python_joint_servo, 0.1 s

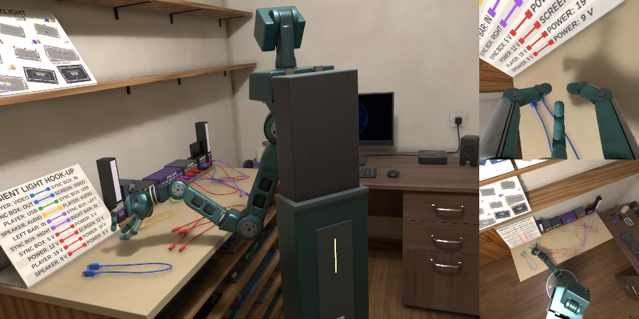R joints -61 15 113 19 -48 159, 317 504 901, 24 63 -73, -12 -73 -67, 30, tips 0 -23 152, 20 12 153, -20 12 153. Torso joints 575. Base. Camera -993 588 1426, 90 -37 -25, -40 -91 -9
arm.servo_j([-1.056, 0.266, 1.971, 0.332, -0.830, 2.782])
arm.gripper.move(0.030)
arm.move_thumb(0.000, -0.023, 0.152)
arm.move_index(0.020, 0.012, 0.153)
arm.move_middle(-0.020, 0.012, 0.153)
torso.move(0.575)
base.move(0.000, 0.000, 0.000)

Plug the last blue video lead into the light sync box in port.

arm.servo_j([-1.148, 0.324, 1.876, 0.356, -0.850, 2.812])
arm.move_thumb(0.000, -0.024, 0.152)
arm.move_index(0.020, 0.011, 0.153)
arm.move_middle(-0.021, 0.012, 0.152)
